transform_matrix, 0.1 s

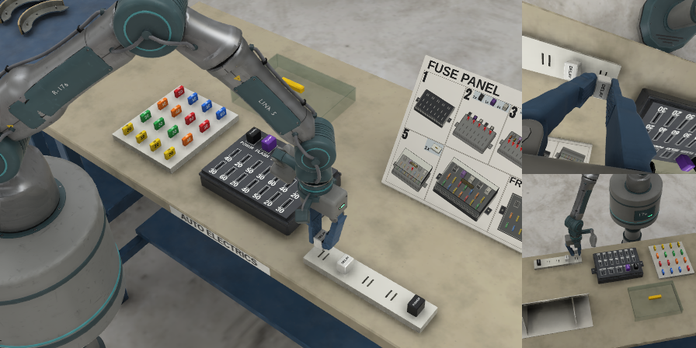R 312 -502 69, -1 0 -100, 18 98 0, 21. Base. Camera -552 -984 1221, 59 41 -70, 50 -86 -8
matrix: -0.984 0.180 -0.007 0.312 0.180 0.984 0.004 -0.502 0.008 0.003 -1.000 0.069; gripper: 0.021
base: 0.000 0.000 0.000

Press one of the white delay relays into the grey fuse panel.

matrix: -0.984 0.180 -0.008 0.332 0.180 0.984 0.007 -0.482 0.009 0.005 -1.000 0.107; gripper: 0.000
